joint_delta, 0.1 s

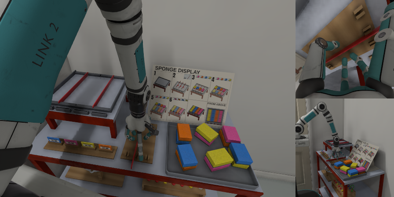R joints 3 42 120 1 18 -101, 491 -18 39, 0 0 -100, -14 99 0, 38, tips 0 -34 146, 113 -37 129, 14 19 147, -15 19 147, -112 -36 130. Torso joints 759. Base. Camera 99 -156 596, 76 20 -62, 29 -96 5

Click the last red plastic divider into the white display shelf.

R500502499500499500487t500511500i500500500m497496500r503496500l499500499 B500500500
